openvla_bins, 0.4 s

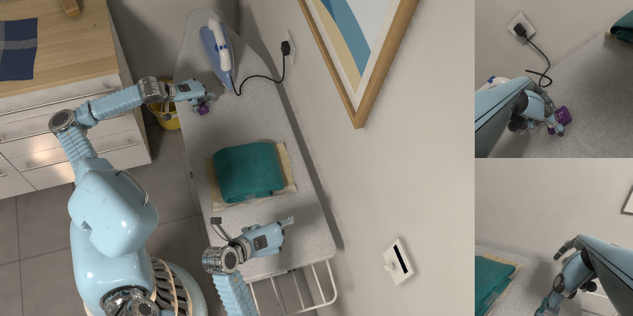R 87 191 1368, -12 -4 99, 97 -23 11, 73, tips 17 23 126, 16 155 128, 7 69 82, -9 63 72, -21 60 63. L -129 -186 1713, 1 46 89, -88 42 -21, 9, tips 17 -65 127, 17 -112 127, 7 -70 80, -9 -62 66, -20 -61 57. Camera 2337, -1 -45 -89

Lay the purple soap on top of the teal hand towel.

128 128 128 128 128 128 173 128 128 128 128 128 128 128 128 128 128 128 128 128 128 128 128 125 122 128 128 128 0 128 130 129 127 125 129 128 128 127 127 128 125 127 128 125
